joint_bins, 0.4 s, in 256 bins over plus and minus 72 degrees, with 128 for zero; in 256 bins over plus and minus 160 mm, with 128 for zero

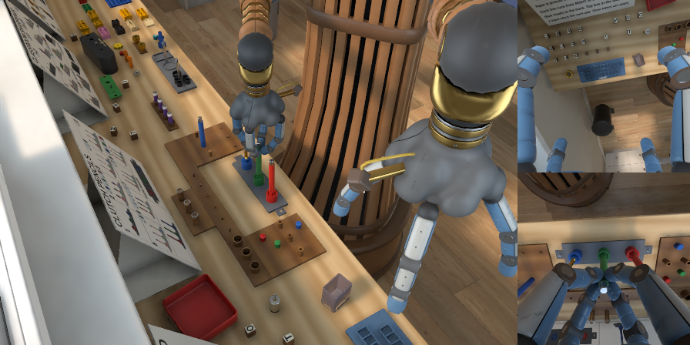R joints -65 -7 38 99 4 -93 19, 468 -83 138, 0 0 -100, 99 14 0, 10, tips 0 -15 178, 15 0 178, 0 14 178, -14 0 178. L joints 7 52 3 61 -2 -113 80, 848 359 480, 0 0 -100, 0 -100 0, 195, tips 0 110 179, 110 0 179, 0 -110 179, -110 0 179. Torso joints 632. Camera 1302 361 1020, -61 -33 -72, -45 89 -2

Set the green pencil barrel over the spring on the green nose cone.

130 128 126 128 128 129 201 0 128 128 128 128 128 128 128 128 128 128 128 128 128 128 128 128 128 128 128 255 128 128 128 128 128 128 128 128 128 128 128 128 128
